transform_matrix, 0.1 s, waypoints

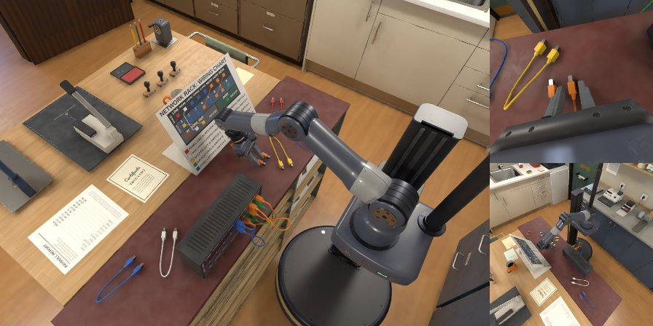R 10 -497 901, -11 60 -79, 98 18 0, 28. Base. Camera 697 -90 2005, -47 -33 -82, -57 82 0
matrix: -0.145 0.983 -0.111 0.010 0.776 0.183 0.604 -0.497 0.614 0.001 -0.789 0.901; gripper: 0.028
base: 0.000 0.000 0.000

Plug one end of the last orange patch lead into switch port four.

matrix: -0.145 0.983 -0.111 0.009 0.776 0.183 0.603 -0.497 0.613 0.001 -0.790 0.899
